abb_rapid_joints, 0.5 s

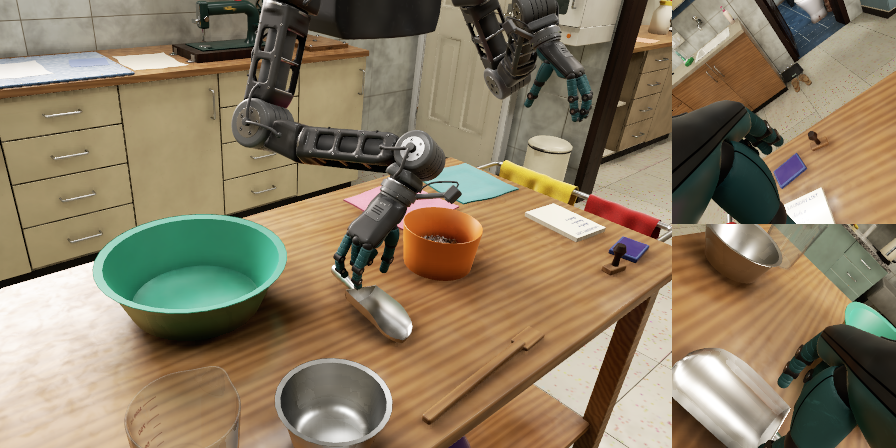R joints 1 22 -14 104 -14 -109 94, 419 -370 75, -8 1 -100, 7 -100 -1, 32, tips 15 9 124, 21 80 125, 6 33 84, -13 81 121. L joints 10 31 -26 144 13 -105 41, 397 166 287, 0 0 -100, -100 0 0, 96, tips 15 12 123, 21 -106 124, 4 -106 125, -13 -107 122. Torso joints 477. Camera 997 -955 602, -67 58 -47, 63 77 5
T_ROB_R: MoveAbsJ [0.8,22.3,-13.6,104.0,-14.0,-108.9,93.5], vmax, fine, tool0;
T_ROB_R: g_MoveTo 32.5;
T_ROB_R: Set_thumb [15.3,9.3,124.5];
T_ROB_R: Set_index [21.0,80.4,125.5];
T_ROB_R: Set_middle [5.7,33.1,84.3];
T_ROB_R: Set_ring [-12.8,80.7,121.3];
T_ROB_L: MoveAbsJ [9.8,31.0,-25.7,143.7,12.8,-104.7,41.0], vmax, fine, tool0;
T_ROB_L: g_MoveTo 96.0;
T_ROB_L: Set_thumb [15.0,12.0,123.1];
T_ROB_L: Set_index [21.1,-105.7,124.2];
T_ROB_L: Set_middle [4.0,-106.2,125.3];
T_ROB_L: Set_ring [-12.6,-106.9,121.5];
Set_torso [476.6];

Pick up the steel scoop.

T_ROB_R: MoveAbsJ [-7.8,22.5,-13.0,110.3,-15.3,-107.7,96.3], vmax, fine, tool0;
T_ROB_R: g_MoveTo 32.6;
T_ROB_R: Set_thumb [15.3,8.9,124.4];
T_ROB_R: Set_index [21.1,80.3,125.0];
T_ROB_R: Set_middle [5.7,33.3,84.1];
T_ROB_L: MoveAbsJ [9.9,30.9,-25.7,143.7,12.8,-104.7,41.0], vmax, fine, tool0;
